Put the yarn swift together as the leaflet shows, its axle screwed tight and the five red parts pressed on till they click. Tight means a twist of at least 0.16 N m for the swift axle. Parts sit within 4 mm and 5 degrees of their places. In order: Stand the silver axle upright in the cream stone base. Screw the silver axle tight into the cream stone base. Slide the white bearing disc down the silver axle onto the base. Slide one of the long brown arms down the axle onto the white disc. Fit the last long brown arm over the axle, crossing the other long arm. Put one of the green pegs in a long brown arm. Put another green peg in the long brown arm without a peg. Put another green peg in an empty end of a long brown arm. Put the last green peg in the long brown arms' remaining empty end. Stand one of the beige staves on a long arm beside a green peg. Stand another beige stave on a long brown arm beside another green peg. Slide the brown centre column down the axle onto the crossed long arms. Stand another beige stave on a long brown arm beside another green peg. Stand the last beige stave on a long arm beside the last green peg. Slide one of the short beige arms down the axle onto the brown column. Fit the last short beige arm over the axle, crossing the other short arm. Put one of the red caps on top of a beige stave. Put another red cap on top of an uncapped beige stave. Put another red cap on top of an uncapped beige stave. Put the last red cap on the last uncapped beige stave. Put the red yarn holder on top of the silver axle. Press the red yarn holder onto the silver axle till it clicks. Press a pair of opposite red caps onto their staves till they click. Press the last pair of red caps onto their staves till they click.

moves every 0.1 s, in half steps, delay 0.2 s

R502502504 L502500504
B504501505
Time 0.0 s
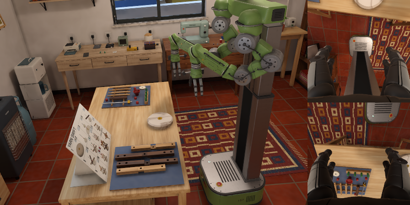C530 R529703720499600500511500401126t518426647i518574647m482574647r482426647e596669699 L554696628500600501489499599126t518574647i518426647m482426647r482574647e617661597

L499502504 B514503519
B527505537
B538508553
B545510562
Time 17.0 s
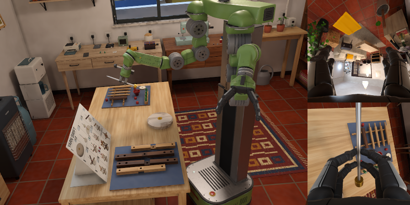C530 R440699670457580541531470590004t518491646i518511646m482510646r482490646e541667666 L572641463470570435591500458126t518574647i518426647m482426647r482574647e597664542

R603512422510512551500
R605510423510510551500
R605508425510506551500
R607508427511500550500
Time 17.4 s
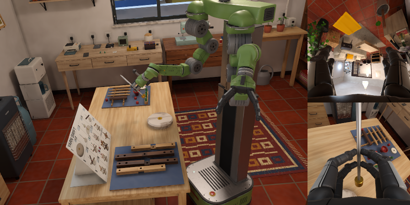C530 R461701653434556550548480585004t518491646i518511646m482510646r482490646e563674672 L572641463470570435591500458126t518574647i518426647m482426647r482574647e597664542

R609510428512496548500
R609516431512494548500
R599528438511492547500
R582542451508492543500
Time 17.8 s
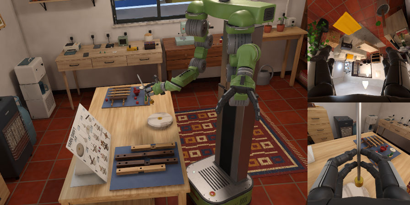C530 R480701640420529552551490585004t518491646i518511646m482510646r482490646e565677678 L571641463470570435591500458126t518574647i518426647m482426647r482574647e597664542

R557558469505494531500
R533566485503496520500
R514558495
R504544501
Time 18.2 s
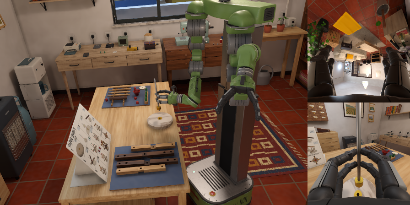C530 R495710630412504548548499588004t518491646i518511646m482510646r482490646e563681673 L571641463470570435591500458126t518574647i518426647m482426647r482574647e597664542

R502524504
R502510504
hold
hold
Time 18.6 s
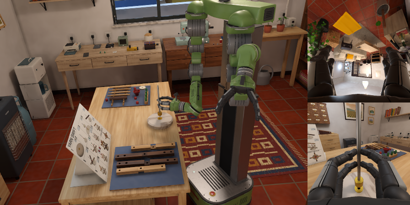C530 R495718630412502548548500588004t518491646i518511646m482510646r482490646e562682670 L571641463470570435591500458126t518574647i518426647m482426647r482574647e597664542

hold
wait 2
R499498504
hold
hold
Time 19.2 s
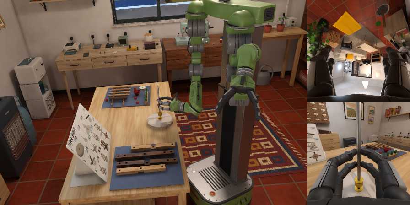C530 R495718630412502548548500588004t518491646i518511646m482510646r482490646e562682670 L571641463470570435591500458126t518574647i518426647m482426647r482574647e597664542

hold
R502506504
R502512504502500501500
R500516503
R500516503
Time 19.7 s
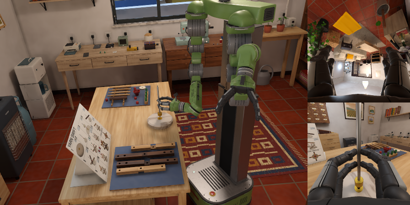C530 R495719630412501548548499588004t518491646i518511646m482510646r482490646e562683670 L571641463470570435591500458126t518574647i518426647m482426647r482574647e597664542

R502516504
R502512504
R502508504
Rt500517491i500478489m500481491r500519491
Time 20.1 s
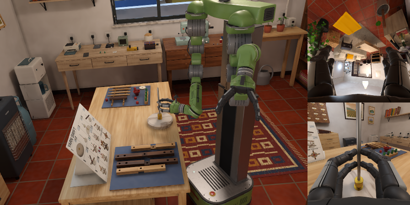C530 R495722630412501548548499588004t518491646i518511646m482510646r482490646e562683669 L571641463470570435591500458126t518574647i518426647m482426647r482574647e597664542

hold
hold
R500504503
R502506501
R502506501
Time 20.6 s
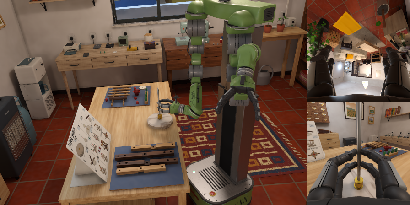C530 R495723630412501548548499588004t518491646i518511646m482510646r482490646e562684668 L571641463470570435591500458126t518574647i518426647m482426647r482574647e597664542

hold
hold
Rt500509496i500489495m500490496r500510496
Rt500501500i500499500m500500501r500501500
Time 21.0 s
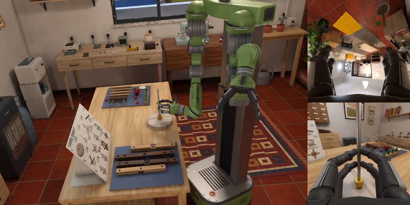C530 R495723629412501548548499588006t519490647i518512646m482511646r482489646e562684668 L572641463470570435591500458126t518574647i518426647m482426647r482574647e597664542

Rt500499500i500501500m500501500r500499500
Rt500499500i500501500m500501500r500499500
Rt500498499i500502499m500502499r500498499
Rt500498499m500502499r500498499
Rt500490500i500508500m500509500r500491500
Ri500508501r500491501
Rr500493501
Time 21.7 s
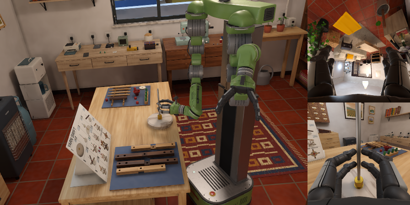C530 R495723630412501548548499588014t519485646i518515646m482515646r482485646e562684668 L571641463470570435591500458126t518574647i518426647m482426647r482574647e597664542

hold
hold
Ri500501500m500501500
R507500500
R521502495
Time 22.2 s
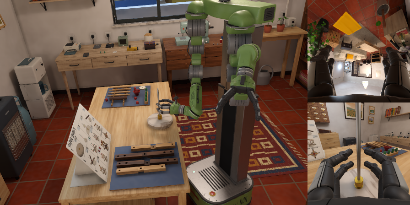C530 R495723629412501548548499588027t519478647i518521647m482522646r482478647e562684668 L571641463470570435591500458126t518574647i518426647m482426647r482574647e597664542

R534502487
R540502482
R532502486
R518502496
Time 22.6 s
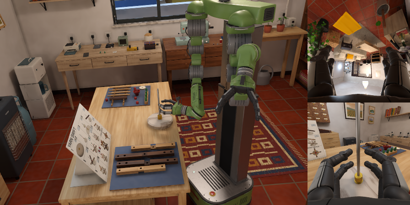C530 R501724627412501548548499588028t519478647i518522647m482522646r482478647e562683665 L571640463470570435591500458126t518574647i518426647m482426647r482574647e597664542

R506500502
hold
hold
B496500500
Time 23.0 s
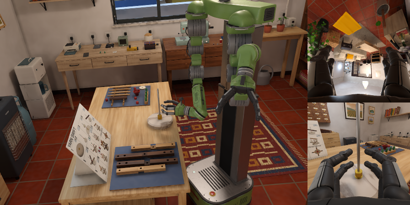C530 R503724625412501548548499588028t519478647i518522647m482522646r482478647e562683664 L571641463470570435591500458126t518574647i518426647m482426647r482574647e597664542

B485500500
B473500500
B468499500
B475499501
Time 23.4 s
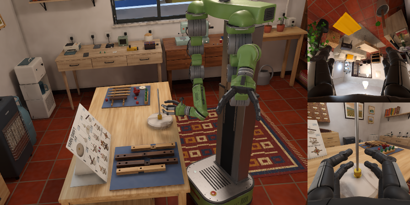C530 R506724627412502548548499588028t519478647i518522647m482522646r482478647e567683666 L574641465470570435591499458126t518574647i518426647m482426647r482574647e602664544

hold
hold
hold
hold
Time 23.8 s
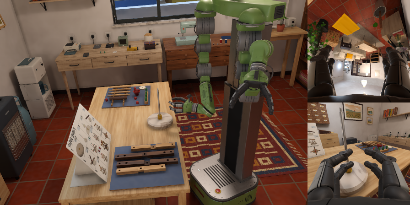C530 R516723632412501548548500588028t519478647i518522647m482522646r482478647e573683669 L586639470469569434591500458126t518574647i518426647m482426647r482574647e607664547

hold
hold
hold
hold
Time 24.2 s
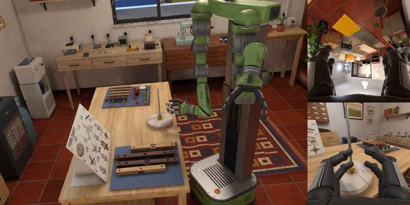C530 R512724630412502548548499588028t519478647i518522647m482522646r482478647e572683669 L581641468470570435591499458126t518574647i518426647m482426647r482574647e607664547

hold
hold
R494480505498498486500 L494502501
R495452514495496472500
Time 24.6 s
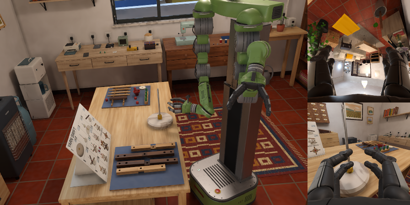C530 R513724630412502548548499588028t519478647i518522647m482522646r482478647e573683669 L582641468470570435591500458126t518574647i518426647m482426647r482574647e607664547

R496420522491494454500
R494398525490492441500
R492384521493486434500
R491386513497480432500
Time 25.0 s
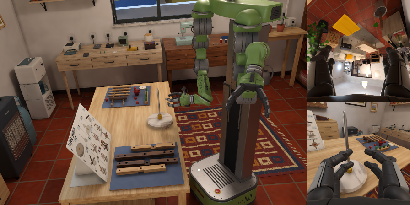C530 R512710633415531543542490590028t519478647i518522647m482522646r482478647e574676684 L582640468470570435591500458126t518574647i518426647m482426647r482574647e608664547

R493400500507470436500
R495422489516460443500e501468471
R499454487522454445500e496486458 L500500503
R499480492521456444500e490496446
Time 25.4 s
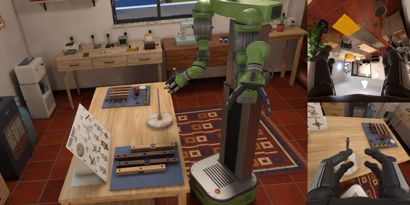C530 R511690633431567529513472595028t519478647i518522647m482522646r482478647e577666689 L582640468470570435591500458126t518574647i518426647m482426647r482574647e608664547

R494504505510460441500e489496447
R487520518498464437500
R479538529489470433500
R471546531482474433500
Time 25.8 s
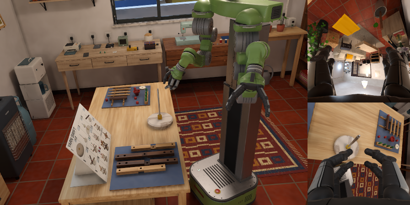C530 R510689632458589518472468591028t519478647i518522647m482522646r482478647e577665683 L583640468470570435591500458126t518574647i518426647m482426647r482574647e608664547

R464552523479480443500
R462552512482484457500
R464548499489490475500
R468540489
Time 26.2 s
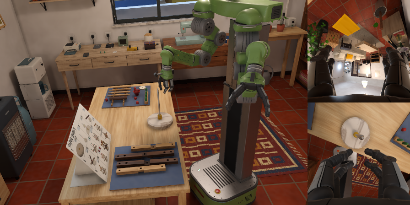C530 R504699636496600502450496587028t519478647i518522647m482522646r482478647e570662675 L582640468470570435591500458126t518574647i518426647m482426647r482574647e608664547

R475536487
R480530490e470510481
R489518495
R497506500
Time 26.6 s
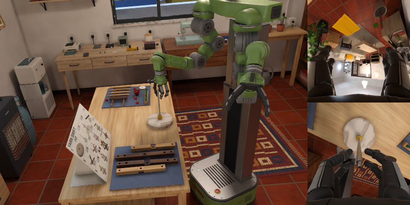C530 R498707633501600501449500586028t519478647i518522647m482522646r482478647e563665672 L582640468470570435591500458126t518574647i518426647m482426647r482574647e608664547

hold
hold
hold
hold
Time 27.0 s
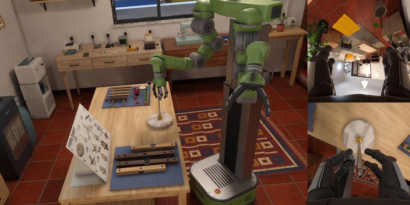C530 R497707632500600500449500586028t519478647i518522647m482522646r482478647e563665671 L582640468470570435591500458126t518574647i518426647m482426647r482574647e608664547

R504504505
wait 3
Rt500505500i500495500m500495500r500505500
hold
Rt500505500i500495500r500505500
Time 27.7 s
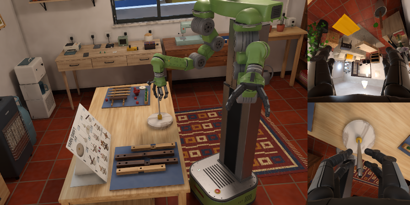C530 R497708632500600500449500586028t519478647i518522647m482522646r482478647e563665672 L582640468470570435591500458126t518574647i518426647m482426647r482574647e608664547

Rt500505500i500495500m500495500r500505500
Rt500505500i500495500m500495500r500505500
Rt500505500i500495500r500505500
Rt500505500i500494500m500495500r500505500
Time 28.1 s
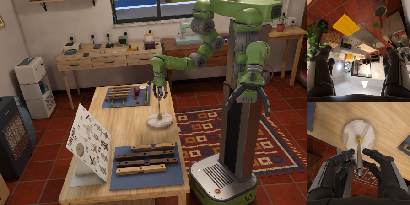C530 R497708632500600500449500586014t519485647i518515647m482516646r482485647e563665672 L582640468470570435591500458126t518574647i518426647m482426647r482574647e608664547

Rt500505500i500499500m500495500r500505500
Rt500503500m500495500r500505500
Rt500500499m500495500r500505500
R505502504500518500500m500495500r500505500
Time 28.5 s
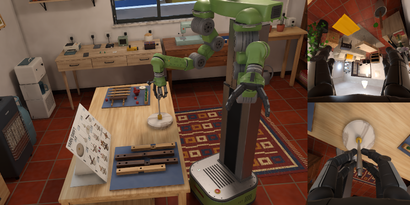C530 R497708632500600500449500586007t519490647i518514647m482509647r482491647e563665672 L582640468470570435591500458126t518574647i518426647m482426647r482574647e608664547

R506502502498550499500t500506497i500491496m500494497r500506497
R505502496498580499500t500517493i500477489m500481489r500520489
R506502492500602500500t500526486i500466480m500469479r500531478
R503500490500614500500t500528484i500464478m500467477r500534476e478508482 Le493502485
